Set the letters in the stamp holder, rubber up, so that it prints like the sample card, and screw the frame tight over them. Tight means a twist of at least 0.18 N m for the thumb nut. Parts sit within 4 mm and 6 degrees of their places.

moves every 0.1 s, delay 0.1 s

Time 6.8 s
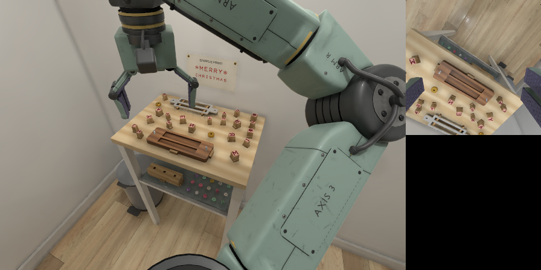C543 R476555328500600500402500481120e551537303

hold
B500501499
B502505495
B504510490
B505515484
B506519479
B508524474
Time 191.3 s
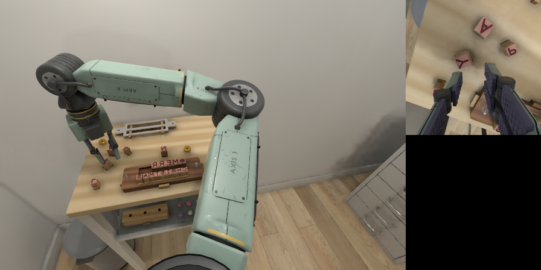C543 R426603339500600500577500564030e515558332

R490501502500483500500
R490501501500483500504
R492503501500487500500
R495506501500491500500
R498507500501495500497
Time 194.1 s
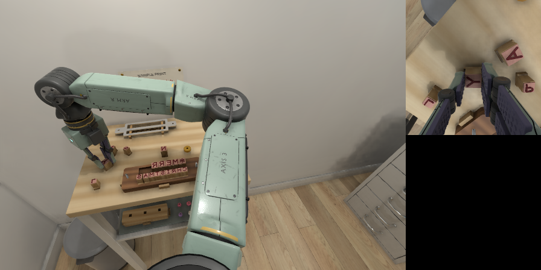C543 R422611340500600500554500584022e511563334

hold
R500496500500500501496
R500490500
R501484500
R502480500
R506482500500501499500e503484495
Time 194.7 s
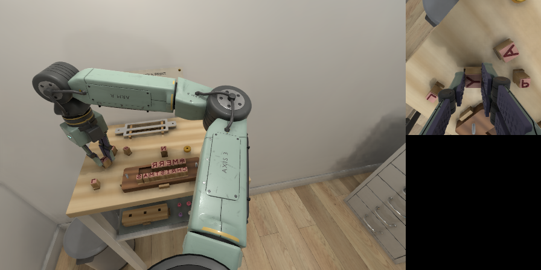C543 R422606340499600500554500584022e511560333

R509486499500503499500e508479492
R510491498500508500500e510483493
R509496498500513500500
R508499499499516500500
R508500499499518500500
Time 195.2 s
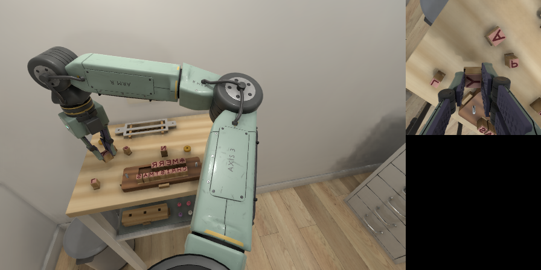C543 R426600339500600500566500575022e516553330

R508500498500517500500
R509500498500517500500
R508499499500518500500e508502498
R508500499500517500500e507503499
R508500499500517499500e507499497
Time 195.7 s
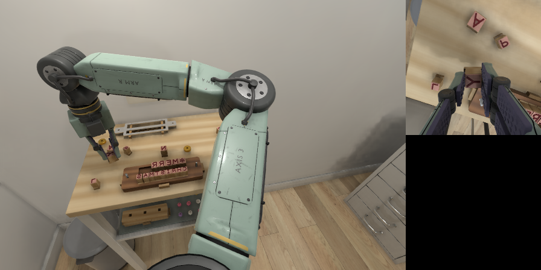C543 R431600338500600500588501547022e520552329

R508499498500517499500
R507500498500517500500
R508500499500517500500
R509500499500518500500
R508499498500517500500
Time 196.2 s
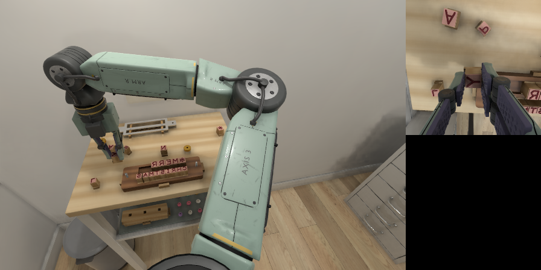C543 R435599338500600500598500520022e524549326

R508499498500517500500
R508499498499517500500
R508500498499517500500
R508500498500517500500e508496496
R508500499500518500500e508502498
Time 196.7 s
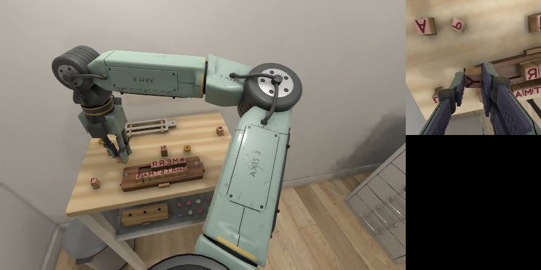C543 R439599337500600499599500487022e529545323

R508500499500517500500e508503498
R508500499500517500500
R508499498500518500500
R509499499500518500500e508502497
R508500499500517500500e507511501
